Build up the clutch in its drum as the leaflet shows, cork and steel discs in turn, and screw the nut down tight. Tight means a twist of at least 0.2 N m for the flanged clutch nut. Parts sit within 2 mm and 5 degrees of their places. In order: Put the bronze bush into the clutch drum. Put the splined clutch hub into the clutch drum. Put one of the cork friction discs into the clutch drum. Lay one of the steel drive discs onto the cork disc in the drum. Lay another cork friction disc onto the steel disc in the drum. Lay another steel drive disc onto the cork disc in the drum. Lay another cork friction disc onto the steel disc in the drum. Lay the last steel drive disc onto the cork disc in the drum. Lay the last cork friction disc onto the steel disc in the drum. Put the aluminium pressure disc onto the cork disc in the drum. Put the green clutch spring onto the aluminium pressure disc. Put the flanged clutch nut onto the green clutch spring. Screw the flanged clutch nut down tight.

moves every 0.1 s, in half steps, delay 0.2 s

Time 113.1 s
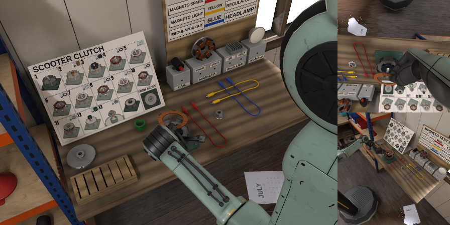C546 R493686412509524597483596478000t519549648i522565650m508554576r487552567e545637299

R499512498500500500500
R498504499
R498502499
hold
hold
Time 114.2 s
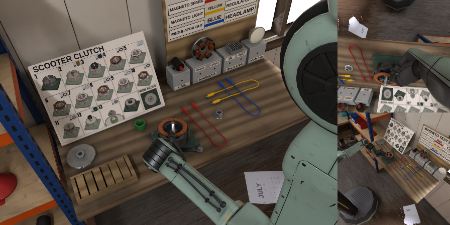C546 R493692411510523597483596478000t519549648i522565650m508554576r487552567e545637300

R500502500
hold
hold
R500504500
R500506500
R499510502
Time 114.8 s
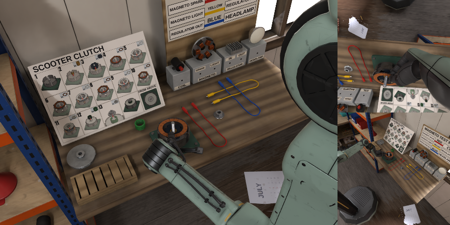C546 R493693411510523597483596478000t519548648i522565650m508554576r487552567e545637300

R499512502498500501500
R499512502
R499512502
R498510501
R498510501
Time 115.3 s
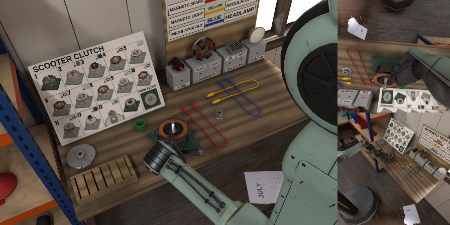C546 R493695411510524597483596478000t519548649i523564650m508554576r487552567e545637300

hold
Rt505518494i502486495
hold
hold
R499504502500502492500t503509498i501494498
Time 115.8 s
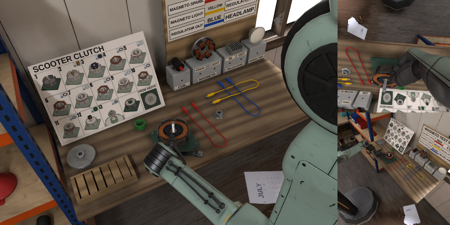C546 R493696411510524597483596478000t520546649i523563650m508554576r487552567e544637300

R497504503499504482500t499500500i500500499
R494504502496506480500t500499500i500501500
R494504502497506482500
R496504495498504488500t500501499i499503500
R498502486t500501499
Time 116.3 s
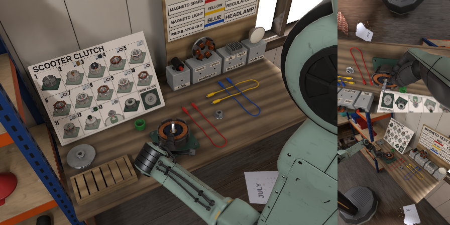C546 R492697411516524596495597477000t519543650i523561649m508554576r487552567e540637305

R498502480t500500499i499507501
R497500478t500500499i499508501
R498500480i499508501
R497496484
R500480492497504505500i500501501m500500502r500499503
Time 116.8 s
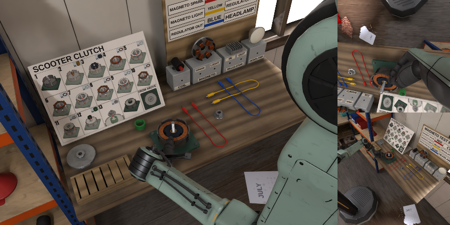C546 R492697406517524596497597476000t519542649i522568649m508554576r487552567e541637304

R501462498494508508500t500501500m500497505r500497507
R499456502491516513500m500500507r500497508
R497458503491522517500m500500505r500498508
R495462504489524520500m500501508
R495466504489522518500r500500503
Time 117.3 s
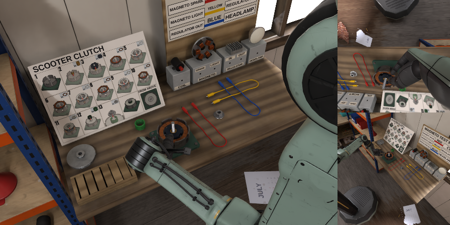C546 R492689405523530592487595472000t519543649i522570651m508552581r487549575e542637303

R497474503491516513500m500499505r500500502
R501484502496510507500m500500502
R500492500499504504500
R498496501499502502500m500500501
R500498500i499500500
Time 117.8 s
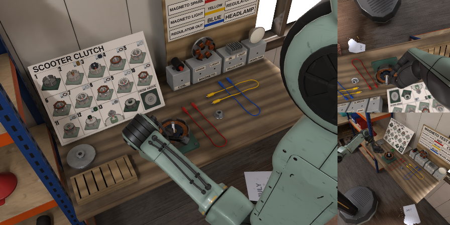C546 R491682405532541586470590468000t519543649i522570650m508552589r487548580e538637307

hold
hold
R484498501497508505500t500497500i500503500
R467498502493516512500t500493500i499507500
R451502505489520518500t500490500i499510500
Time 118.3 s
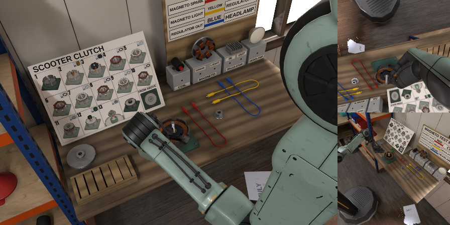C546 R490682405534542584467589468000t519542649i521570650m508552590r487548580e537637308

R442506507487522521500t500489500i498511500
R439504506486524523500t500489500i499511500
R441502506486524523500t500489500i499511500
R441502506486524523500t500488500i499511500
R441502506486524523500t500488500i499511499
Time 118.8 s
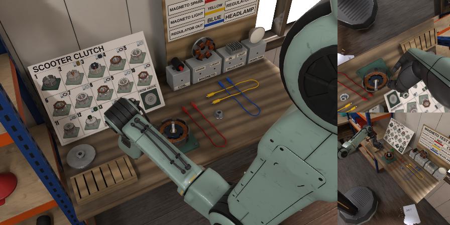C546 R477683406540557572446578468021t519529649i520584650m508552590r487548580e528635316

R441502506486524523500t500488500i500511499
R441502506486524523500t500489500i500511500
R443502505489524524500t500489500i500511500
R444502502489524524500t500489500i500511500
R443504505486524523500t500488500i500511500
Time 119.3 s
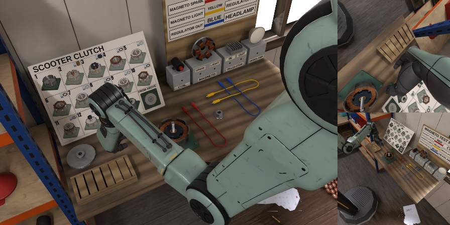C546 R458685406542575552423559477050t519509649i519603650m508552590r487548580e517631328

R442506507486524523500t500488500i500511500
R444506507487524525500t500489500
R445504506489524524500t500492499i500508499
R446502508488524522500
R445504506486524523500
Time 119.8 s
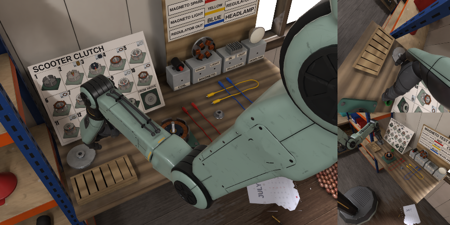C546 R442687407534588532408539491076t519491649i519619650m508552590r487548580e510627335

R446506508487524525500
R449506510489524524500
R449506510489524524500
R448504508489524524500
R449506503488524522500
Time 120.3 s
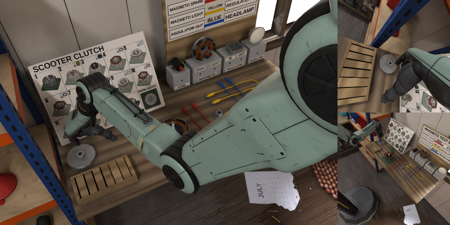C546 R426689408520597513402518511079t519490648i519623649m508552590r487548580e505623341

R451510503488524522500
R463524503490524522500
R478536503492520521500
R490538503494512514500
R499534502
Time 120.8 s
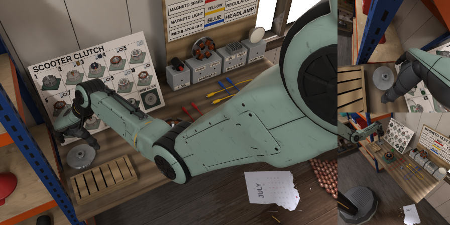C546 R413694409501600500405501531079t519490648i519623649m508552590r487548580e502620344

R501522502
R502510499
hold
R500502500
R500502500
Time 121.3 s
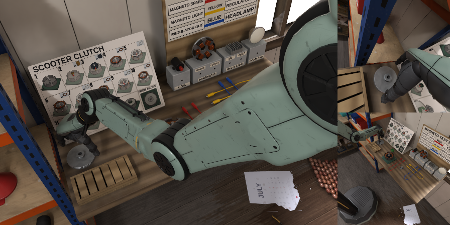C546 R413699409499600499406499533079t519490648i519623649m508552590r487548580e501619345

hold
hold
hold
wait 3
R498520499
R494540495502502501500
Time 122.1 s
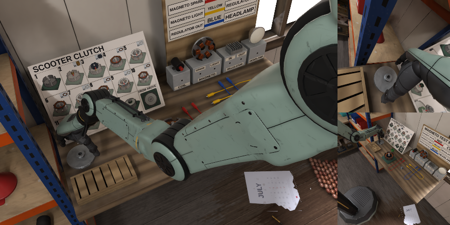C546 R413699409499600499406499533079t519490648i519623649m508552590r487548580e501619345

R495538497
R498528499
R499516498
R501510498
hold
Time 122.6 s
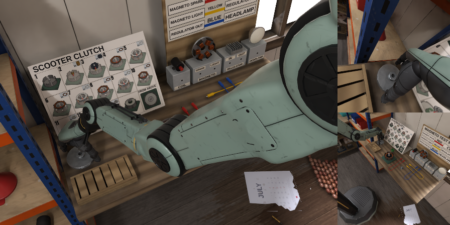C546 R412707408498600500406499534079t519490648i519623649m508552590r487548580e499617346

hold
Rt500505501i500496501
Rt500508501i500492501
R500498500
Rt500505500i500495500
Rt500504500i500499500
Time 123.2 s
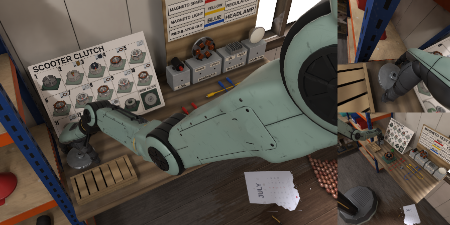C546 R412708408498600500406498534073t519494649i519618650m508552590r487548580e499617346

Rt501504501i501495501
R500498500t501514502i501485502m500500497r500500497
Rt501524502i502475502m500499496r500500496
R500496500t501526501i501473501
Rt500526501m500500496r500500497
Rm500500496r500500497
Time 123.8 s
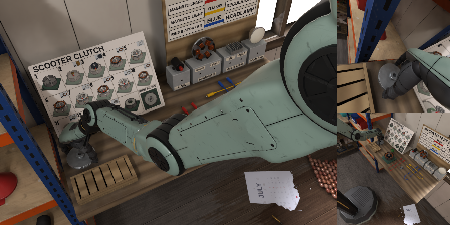C546 R412708408498600500406498534064t519499649i520613651m508552587r487548576e499617346

Rm500500496r500500497
R500496500t501526501m500500496r500501497
Rm500500496r500501497
R500494500
R500476500m500501497r500501497
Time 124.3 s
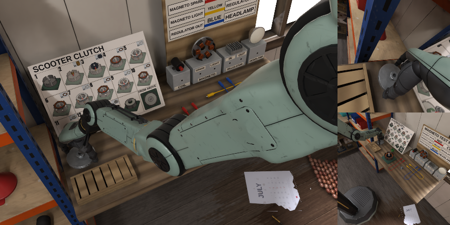C546 R412707408498600500406498534064t519499649i519613650m508552581r487549572e499618346

R504454499
R517438501500504500500
R533434505500508500500m500501498r500501498
R558446512498508501500
R585468518498508499500
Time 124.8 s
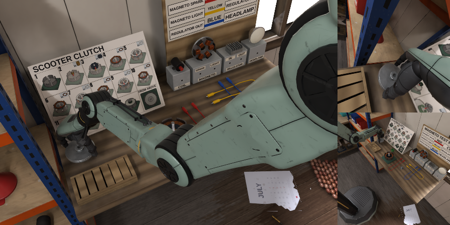C546 R416695409498600501407498537065t519499649i519613650m508553577r487550568e505623341

R600480519498508499500
R603480521500506500500
R600478518499506498500
R594478513499508498500
R592480514499508498500
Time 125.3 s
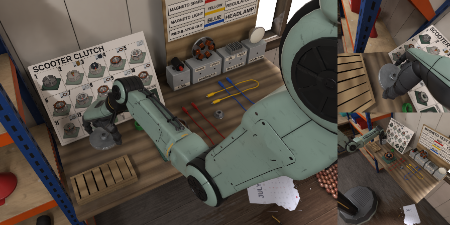C546 R442687414498600500410498543065t519500649i519613650m508554575r487551567e520630334

R596484519499508498500
R601482521498508499500
R602480519498506499500
R602480519499508498500
R598484520499508498500
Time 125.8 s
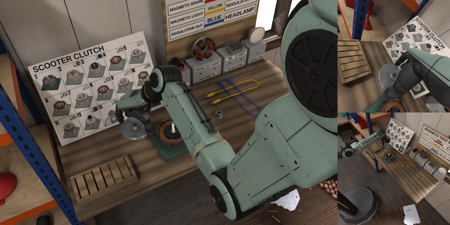C546 R468682419498600500413498549065t519500649i519613650m508554575r487551567e531633329

R596486519499508498500
R595490515499508498500
R568502510
R531518505499502498500
R507520502499502498500
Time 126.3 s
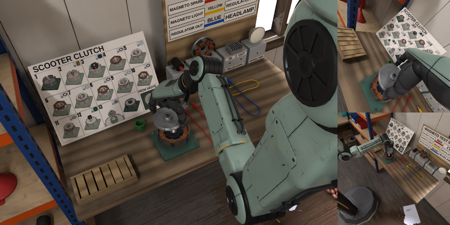C546 R492679423498600500417498555065t519500649i519613650m508554575r487551567e537634326

R500510500
hold
R500500500
hold
hold
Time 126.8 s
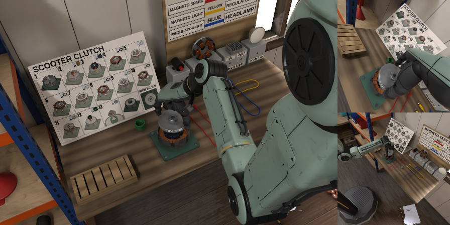C546 R494682423498600500417499556065t519500649i519613650m508554575r487551567e537634326

hold
R493506504494500487500
R488514508487500479500
R488512508491500484500
R494508502
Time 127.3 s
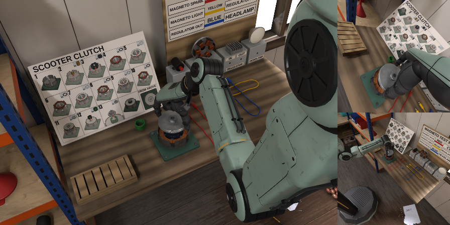C546 R493683424504600497417506556065t519500649i519613650m508554575r487551567e536634328

hold
R503500497
R503502497
R502502499
R502502499
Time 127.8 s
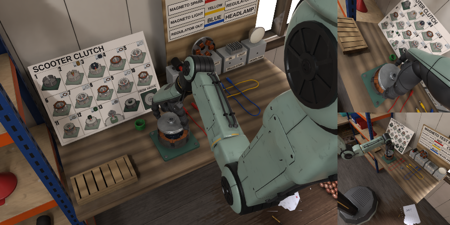C546 R492685424509599494418511556065t519500649i519613650m508554575r487551567e535633331

R503502497
R505504496504500505500
R504504499508500512500
R500502500510500514500
R500504500508500512500
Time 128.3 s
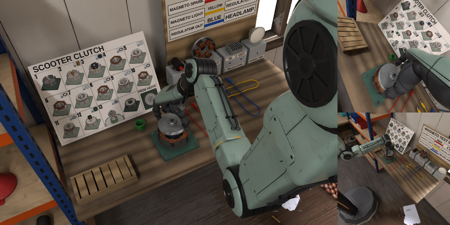C546 R493686423506600496417508556065t519500649i519613650m508554575r487551567e535633330

R500502500504500507500
hold
hold
R498514501
R500530500
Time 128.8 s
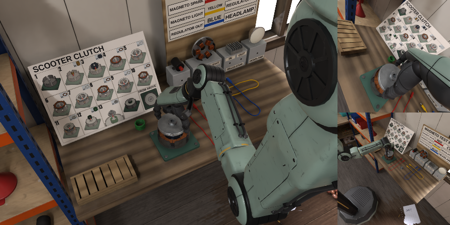C546 R493687423499600501417499556065t520499649i519612651m508554575r487551567e537634326

R501534502
R501528502
R502520499
R502514499t499520501i501481501
Rt500507501i500494501
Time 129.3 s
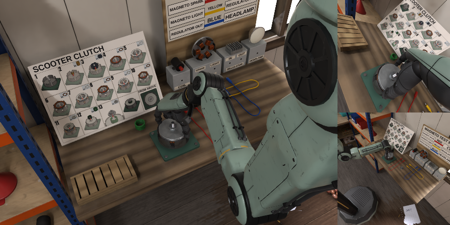C546 R493694424499600501417499556065t520499649i519612651m508554575r487551567e537634326

Rt501500500i499500500
Rt501499500i500501500
hold
Rt501500500i500501500
Rt501498501i500502501
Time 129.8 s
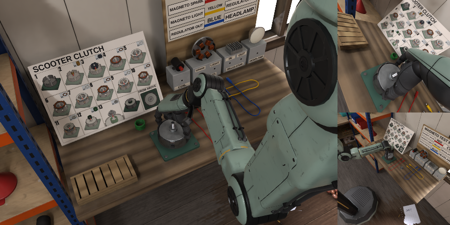C546 R493695424499600501417499556069t519496649i519614650m508554575r487551567e537634326

Ri500502501
Ri500501500
Rt501500500
Ri500502499m500499514r500497512
Rt500505501i501500500m500499511r500498510
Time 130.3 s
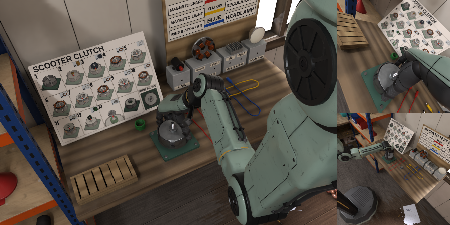C546 R493695424499600501417499556072t519493649i519615651m508554575r487551567e537635326

Rt500507502i501498501m500500504r500500504
Rm500500496r500500497
Rt500504501i500499500r500500497
Rt500504501m500500496r500501497
Ri500497501m500500496r500501497
